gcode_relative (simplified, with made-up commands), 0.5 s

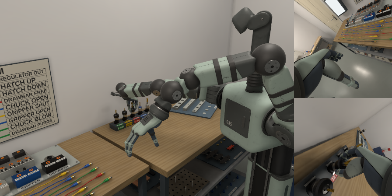R 350 -717 944, -1 1 -100, -87 -50 0, 25, tips 9 20 104, 21 55 105, 5 59 105, -8 36 47. L 570 72 1155, 0 0 -100, -100 0 0, 81, tips 13 10 103, 18 -89 104, 3 -89 105, -11 -90 102. Base. Camera 804 720 1579, -34 -87 -35, -93 37 -3

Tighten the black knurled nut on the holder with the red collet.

T1 G91 G1 X0.0 Y0.0 Z0.0 A0.0 B0.0 C0.0 S27.0
T1 M100 (thumb) -11.8 -31.6 11.1
T1 M100 (index) 2.7 14.4 4.2
T1 M100 (middle) 0.2 15.1 5.4
